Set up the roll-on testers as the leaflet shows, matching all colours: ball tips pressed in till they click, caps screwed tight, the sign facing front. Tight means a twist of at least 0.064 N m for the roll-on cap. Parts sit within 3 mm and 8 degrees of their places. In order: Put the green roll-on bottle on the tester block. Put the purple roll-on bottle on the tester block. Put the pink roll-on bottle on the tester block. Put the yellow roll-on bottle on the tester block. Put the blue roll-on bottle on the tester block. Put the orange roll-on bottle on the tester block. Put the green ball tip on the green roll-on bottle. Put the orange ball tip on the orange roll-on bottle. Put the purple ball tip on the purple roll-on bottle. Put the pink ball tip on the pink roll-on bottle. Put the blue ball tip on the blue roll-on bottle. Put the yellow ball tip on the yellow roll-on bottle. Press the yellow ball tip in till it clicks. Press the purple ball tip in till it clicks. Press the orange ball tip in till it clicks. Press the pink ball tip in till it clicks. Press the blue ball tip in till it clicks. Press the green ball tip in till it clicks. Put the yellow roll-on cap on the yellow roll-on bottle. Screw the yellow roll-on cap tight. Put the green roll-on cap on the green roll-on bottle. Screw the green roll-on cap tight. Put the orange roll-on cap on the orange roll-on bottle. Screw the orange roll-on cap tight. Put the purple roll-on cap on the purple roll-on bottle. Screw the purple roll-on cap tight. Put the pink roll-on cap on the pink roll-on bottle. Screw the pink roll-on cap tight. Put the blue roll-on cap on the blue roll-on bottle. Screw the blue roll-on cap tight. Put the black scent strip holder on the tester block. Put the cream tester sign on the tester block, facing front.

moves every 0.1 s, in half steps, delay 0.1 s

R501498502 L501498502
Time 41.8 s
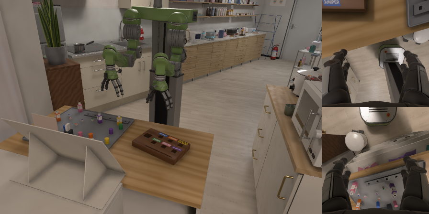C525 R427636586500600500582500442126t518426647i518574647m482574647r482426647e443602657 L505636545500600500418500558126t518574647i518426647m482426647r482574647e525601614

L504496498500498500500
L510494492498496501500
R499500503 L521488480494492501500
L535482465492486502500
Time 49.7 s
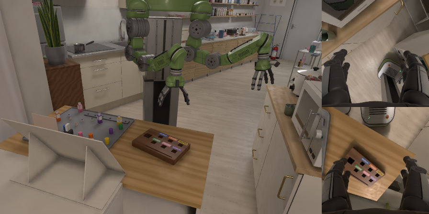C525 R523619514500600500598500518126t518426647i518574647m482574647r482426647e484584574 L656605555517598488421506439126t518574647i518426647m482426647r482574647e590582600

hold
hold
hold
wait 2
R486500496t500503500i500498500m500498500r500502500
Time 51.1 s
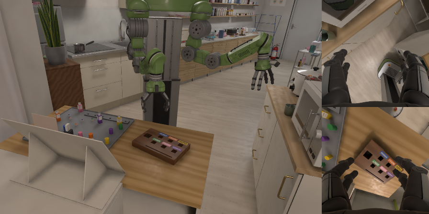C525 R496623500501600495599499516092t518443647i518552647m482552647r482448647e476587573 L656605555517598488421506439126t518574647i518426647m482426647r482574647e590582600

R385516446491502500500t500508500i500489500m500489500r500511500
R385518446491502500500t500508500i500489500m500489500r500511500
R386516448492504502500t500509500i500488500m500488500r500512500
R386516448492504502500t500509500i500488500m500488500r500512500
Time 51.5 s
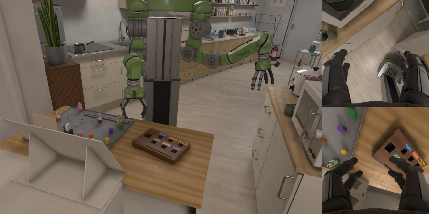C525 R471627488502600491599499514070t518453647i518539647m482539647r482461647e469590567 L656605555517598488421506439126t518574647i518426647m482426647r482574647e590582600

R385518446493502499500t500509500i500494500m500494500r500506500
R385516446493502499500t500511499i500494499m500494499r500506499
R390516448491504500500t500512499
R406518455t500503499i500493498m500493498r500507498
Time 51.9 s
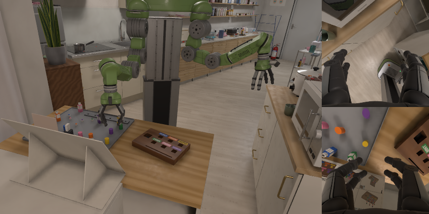C525 R446632476503599487599499512048t518465647i518529647m482529647r482471647e459590557 L656605555517598488421506439126t518574647i518426647m482426647r482574647e590582600

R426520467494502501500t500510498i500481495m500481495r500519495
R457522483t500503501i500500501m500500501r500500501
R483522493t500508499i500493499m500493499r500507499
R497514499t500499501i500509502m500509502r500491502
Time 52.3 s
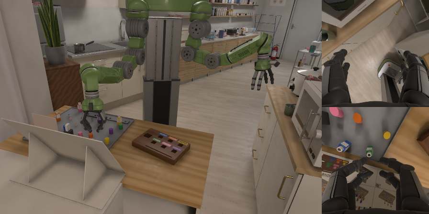C525 R430637468503599484599499511025t518475646i518517644m482517644r482483644e452589551 L656605555517598488421506439126t518574647i518426647m482426647r482574647e590582600

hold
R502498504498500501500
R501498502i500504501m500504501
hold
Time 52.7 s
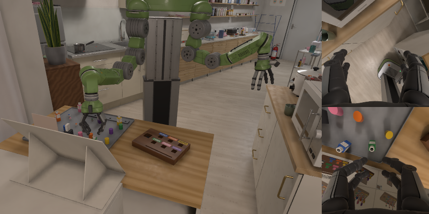C525 R430638468502599483599500511033t518474646i518524646m482524646r482476646e452590551 L656605555517598488421506439126t518574647i518426647m482426647r482574647e590582600

hold
R500488504500502500500
R499480512500504500500
R496484530500514500500
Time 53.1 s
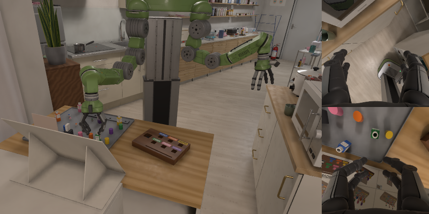C525 R430638468502599483599500510035t518474646i518526647m482526647r482475646e452589551 L656605555517598488421506439126t518574647i518426647m482426647r482574647e590582600

R492496548500522500500
R492522548500522500500
R493544538500516500500
R495546521500510500500
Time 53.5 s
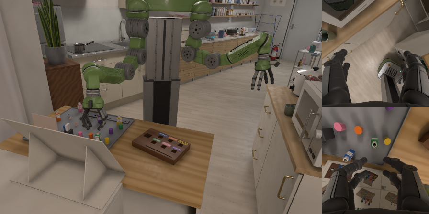C525 R428638476500598482600500497035t518474646i518526647m482526647r482475646e453593558 L656605555517598488421506439126t518574647i518426647m482426647r482574647e590582600

R498530505
R500514500
hold
hold
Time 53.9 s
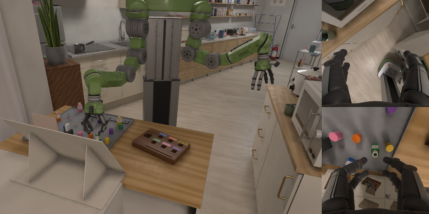C525 R428645478499598482600500492035t518474646i518526647m482526647r482475646e454597561 L656605555517598488421506439126t518574647i518426647m482426647r482574647e590582600

R500498504
R500500504
R499506507
R499516512
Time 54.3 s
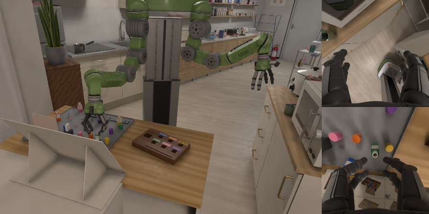C525 R428645478499598482600500493035t518474646i518526647m482526647r482475646e454597561 L656605555517598488421506439126t518574647i518426647m482426647r482574647e590582600

R501528511
R502534508
R500530504
R499524503
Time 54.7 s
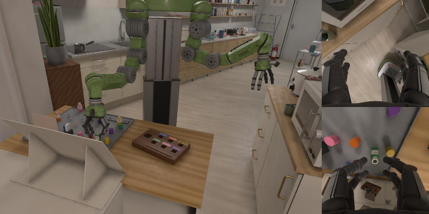C525 R428650480499598482600500493035t518474646i518526647m482526647r482475646e455599563 L656605555517598488421506439126t518574647i518426647m482426647r482574647e590582600

hold
R499502503
hold
hold
hold
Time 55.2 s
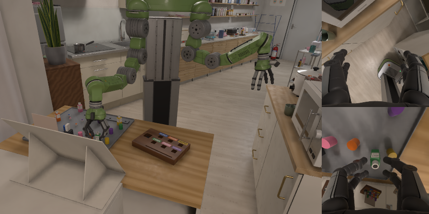C525 R428654480499598482600500493035t518474646i518526647m482526647r482475646e455600563 L656605555517598488421506439126t518574647i518426647m482426647r482574647e590582600

hold
R499498503
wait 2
Rt500502500i500497500m500497500r500502500
Rt500505500i500495500m500495500r500504500
Ri500495500m500495500
Rt500505500i500495500m500495500r500504500
Rt500505500i500495500m500495500r500504500
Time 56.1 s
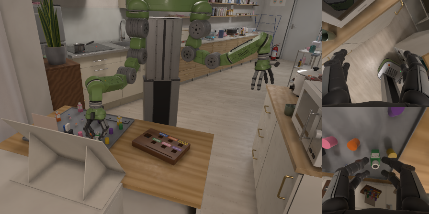C525 R428654480499598482600500493026t518479646i518522647m482522647r482478646e455600563 L656605555517598488421506439126t518574647i518426647m482426647r482574647e590582600

Rt500505500i500495500m500495500
Rt500505500i500495500m500495500r500504500
Rt500499500i500499500m500495500r500504501
Rt500499500m500495500
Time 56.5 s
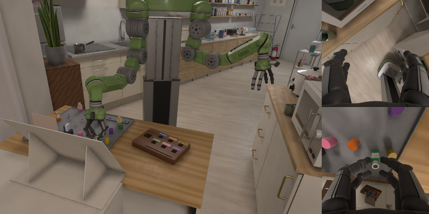C525 R428654480499598482600500493019t518483647i518518647m482516647r482482646e455600563 L656605555517598488421506439126t518574647i518426647m482426647r482574647e590582600

Ri500500499m500495500r500504500
Rm500496500r500506500
Rr500506500
Rt500507498i500490497m500492497r500508497
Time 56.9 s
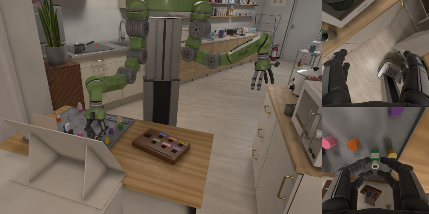C525 R428654480499598482600500493021t518482647i518519647m482511647r482487647e455600563 L656605555517598488421506439126t518574647i518426647m482426647r482574647e590582600

R499496503t500513495i500482493m500485492r500514492
R499492503t500517493i500476490m500480489r500518489
R499488503
R501482502t500516493i500477490r500515492
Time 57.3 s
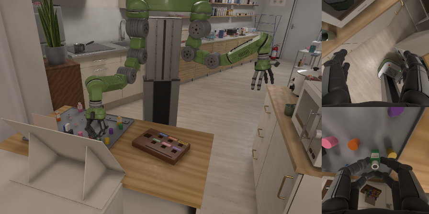C525 R428653480499598482600500493016t518484646i518516646m482505644r482494643e455600563 L656605555517598488421506439126t518574647i518426647m482426647r482574647e590582600

R503472501
R504464500502502499500
R505470502
R503478501
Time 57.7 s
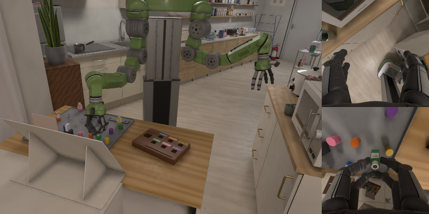C525 R429647480499598483600500492016t518484646i518516646m482505644r482494643e455599563 L656605555517598488421506439126t518574647i518426647m482426647r482574647e590582600

R501490502
hold
hold
R501488502
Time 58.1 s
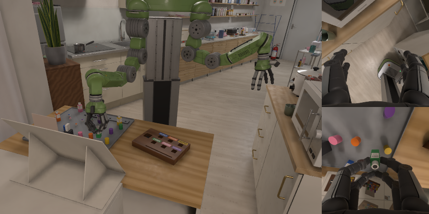C525 R429645480499599483600500492016t518484646i518516646m482505644r482494643e455598562 L656605555517598488421506439126t518574647i518426647m482426647r482574647e590582600

R508476502500502500500
R532474501500508500500
R560480497501514502500
R588488496501518502500
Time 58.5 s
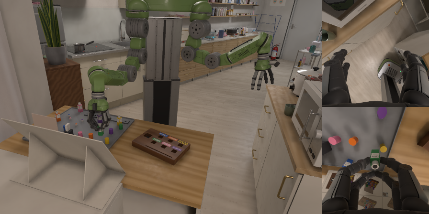C525 R434641480498599483599500487016t518484646i518516646m482505644r482494643e456597562 L656605555517598488421506439126t518574647i518426647m482426647r482574647e590582600

R608496494500522500500
R615500495500526500500e540502499
R617500494500526500500e541498496
R617500494500526500500e543498491
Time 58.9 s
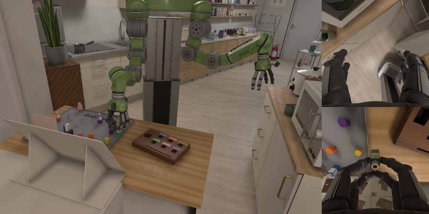C525 R457640478494599484595501470016t518484646i518516646m482505644r482494643e465598563 L656605555517598488421506439126t518574647i518426647m482426647r482574647e590582600

R617500494499526498500e543496486
R615498495499526498500e544494485
R611498495498524501500
R596502496498520501500
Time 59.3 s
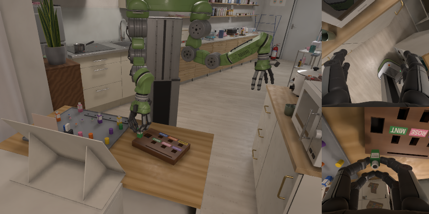C525 R483640476490598485588502452016t518484646i518516646m482505644r482494643e474597560 L656605555517598488421506439126t518574647i518426647m482426647r482574647e590582600

R576508498499516498500
R543516500499510498500
R514520501499504498500
R501512502
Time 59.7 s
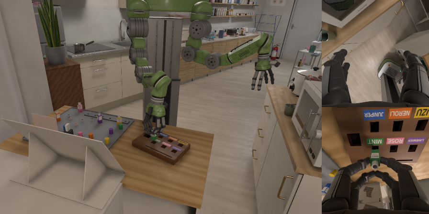C525 R497643476488598486582502443016t518484646i518516646m482505644r482494643e481596557 L656605555517598488421506439126t518574647i518426647m482426647r482574647e590582600

R496502502
hold
hold
R497506504499498498500
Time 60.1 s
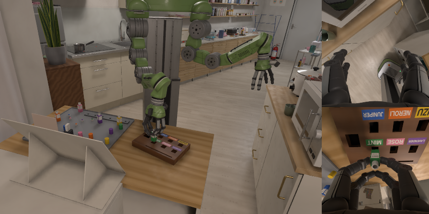C525 R497644476488598485582501443016t518484646i518516646m482505644r482494643e481597557 L656605555517598488421506439126t518574647i518426647m482426647r482574647e590582600

R497512506497496499500
R497516506
R497518504
R496520502
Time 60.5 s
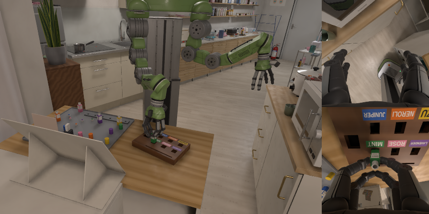C525 R497647476489598484583500444016t518484646i518516646m482505644r482494643e481599559 L656605555517598488421506439126t518574647i518426647m482426647r482574647e590582600

R498520501
R498518501
R499514503
R497508504
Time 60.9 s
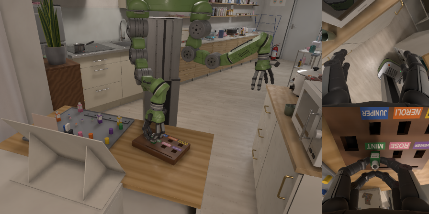C525 R497652476489598484583501444016t518484646i518516646m482505644r482494643e481600559 L656605555517598488421506439126t518574647i518426647m482426647r482574647e590582600

hold
hold
Rt500508497i500488496m500492496r500508497
R498500501t500499500i500499500m500499500r500501500
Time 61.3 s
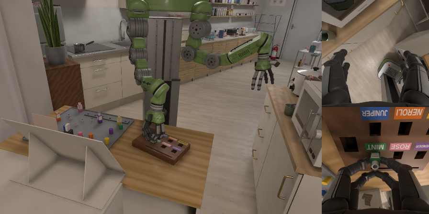C525 R497652476489598484583500444016t518484646i518516646m482505644r482494643e481601559 L656605555517598488421506439126t518574647i518426647m482426647r482574647e590582600

Ri500501500m500501500r500499500
Rt500499500i500501500m500501500r500499500
Rt500499500i500502500m500502500r500498500
Rt500497500i500502500m500502500r500498500
Rt500491500i500509500m500514501r500487501
Rt500492500m500517502r500485502
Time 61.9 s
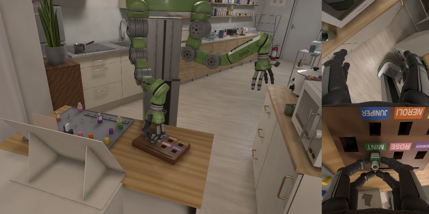C525 R497652476489598484583500444022t518481647i518519646m482507644r482491644e481601559 L656605555517598488421506439126t518574647i518426647m482426647r482574647e590582600

Rt500496500i500505500r500487502
Rm500508501r500492501
Rm500504500
hold
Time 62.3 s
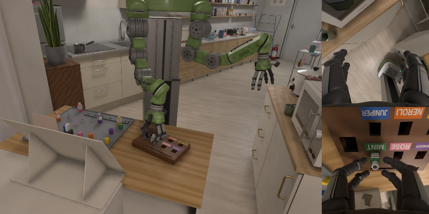C525 R497652476489598484583500444036t518474647i518526646m482523646r482476646e481601559 L656605555517598488421506439126t518574647i518426647m482426647r482574647e590582600

R498492501
R499480503
R499464503
R498446501
